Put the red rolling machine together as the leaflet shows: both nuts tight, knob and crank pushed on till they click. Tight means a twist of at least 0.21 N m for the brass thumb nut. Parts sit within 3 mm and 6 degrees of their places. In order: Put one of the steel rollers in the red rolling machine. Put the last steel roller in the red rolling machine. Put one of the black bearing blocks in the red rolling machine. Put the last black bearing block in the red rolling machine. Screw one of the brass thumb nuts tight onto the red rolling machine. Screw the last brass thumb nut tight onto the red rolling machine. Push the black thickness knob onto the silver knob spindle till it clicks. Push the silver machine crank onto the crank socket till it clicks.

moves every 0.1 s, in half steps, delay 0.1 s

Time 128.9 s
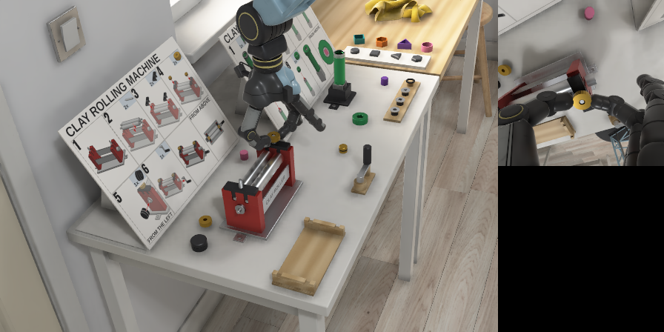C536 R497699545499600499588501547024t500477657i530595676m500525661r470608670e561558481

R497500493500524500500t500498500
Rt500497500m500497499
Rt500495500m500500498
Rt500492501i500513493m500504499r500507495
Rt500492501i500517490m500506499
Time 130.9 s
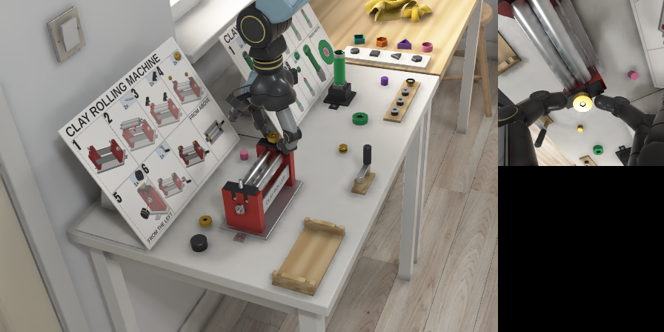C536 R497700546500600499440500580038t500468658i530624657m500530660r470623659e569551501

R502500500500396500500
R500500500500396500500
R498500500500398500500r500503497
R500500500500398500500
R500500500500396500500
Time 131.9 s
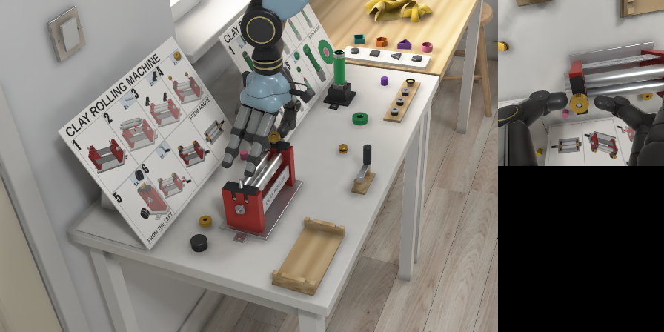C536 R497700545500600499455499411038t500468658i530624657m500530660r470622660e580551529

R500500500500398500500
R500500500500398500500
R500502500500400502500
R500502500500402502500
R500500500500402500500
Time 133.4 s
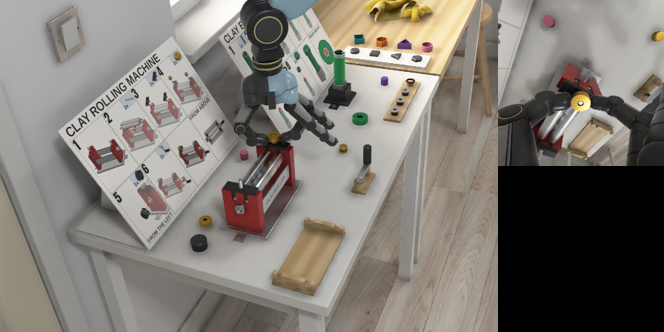C536 R497700545500600499600500505022t500476657i530621661m500521658r470619662e590563555

R500498498500540500500t500512495i500492506m500482492r500492506
R501498496500576500500i500492506r500492506
R499498496500594500500i500492505r500492505
R500496498500598500500t500512494i500492505m500482491r500495503
R500496500500600498500i500492505
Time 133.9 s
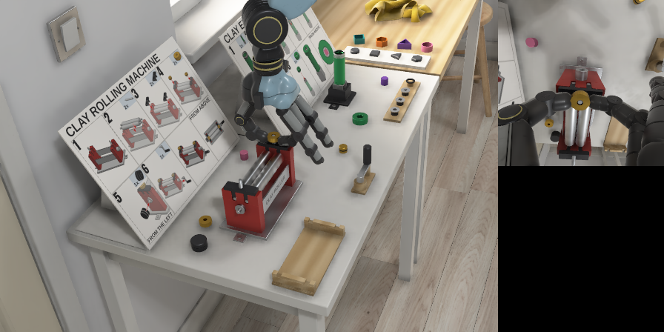C536 R497700545499600499583500444021t500476657i530607670m500520659r470606671e587558547

R502498498500600498500i500492505r500496502
R502498498500600500500
R502498498500600500500i500496502r500495503
R505498497500600500500r500495503
R505498497500602500500
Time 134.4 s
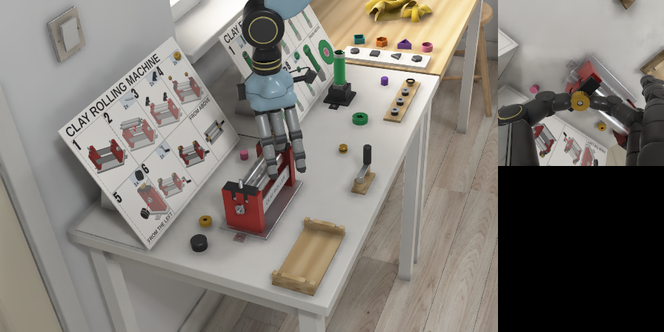C536 R496700545499600499515499401021t500476657i530599675m500520659r470602673e583554538

R505498497500604500500i500498501r500498501
R503498495500604498500
R503498495500604498500
R503498495500604500500
R503498495500606500500
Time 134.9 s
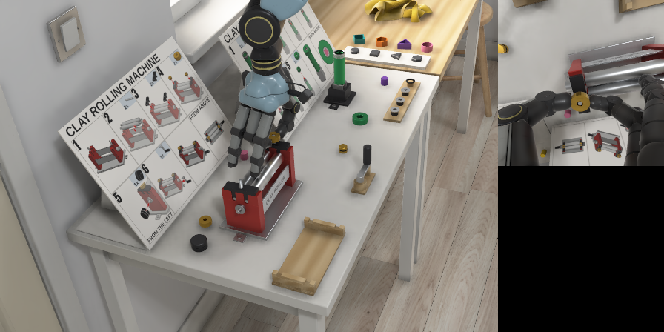C536 R497700546499600499422499438021t500476657i530597676m500520659r470599675e577551524

R504498493500606500500
R504498493500604500500
R504498493500604500500
R504498493498604498500
R504498493498604498500
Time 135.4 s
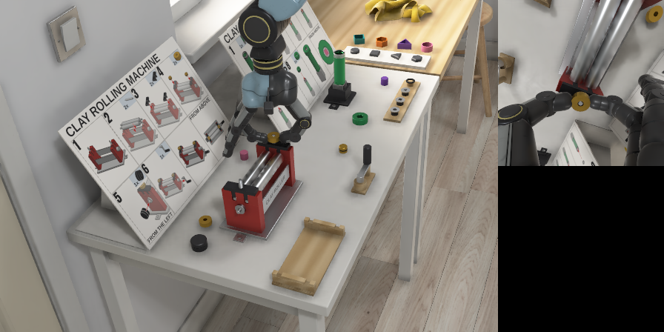C536 R497700546499600499402499520021t500476657i530597676m500520659r470599675e574550514

R502498492500604498500
R502498492500604498500
R502500492500604500500
R501500494500606500500
R501498494500604498500
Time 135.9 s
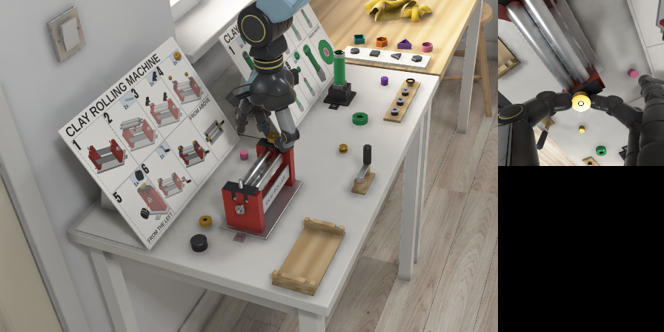C536 R497700546499600499460501592021t500477657i530597676m500521659r470599675e569551502

R501498494500602498500
R501500494500600498500
R501500494498600500500
R501500494498600500500t500510494m500482491r500499500
R501500496500598500500t500505498m500492497
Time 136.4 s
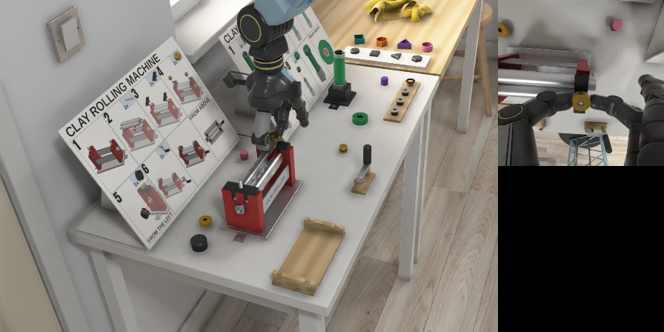C536 R498700546499600499558502581021t500477657i530597676m500521659r470599675e563555487

R501500496500596498500t500499500m500499500r500501500
R501500496500582498500m500501500r500501500
R503500496500548500500
R502500498500502500500t500499499
R502498500500450500500t500498500m500501500
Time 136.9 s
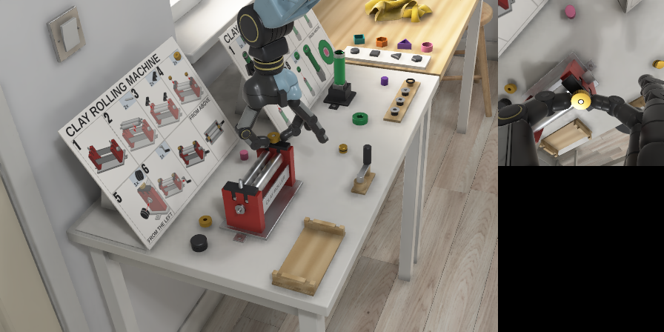C536 R498700545499600499592501540025t500475658i530597676m500523660r470599675e561558480

R500500502500416500500t500494500i500505497m500505500r500504497
R500498502500402500500t500493500i500515491m500508500r500513492
R500498500500400500500t500495500i500520487m500506500r500519487
R500500500500400502500i500516489m500503500r500516489
R500500500500400502500i500513490r500513490
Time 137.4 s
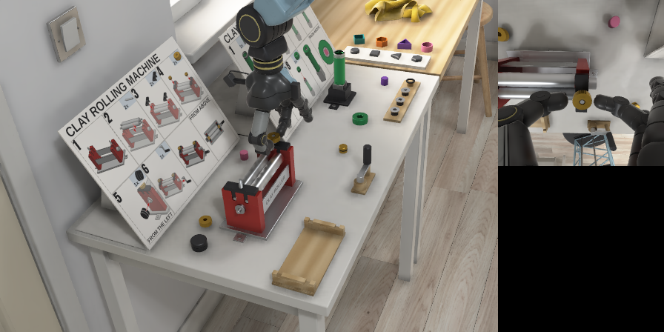C536 R498700546500600499539501592038t500469657i530613666m500530660r470613666e564555488

R498498500500400502500i500509493
R500498500500398500500r500505496
R500500500500398500500
R500500500500396502500i500501499r500501499
R498500500500396502500
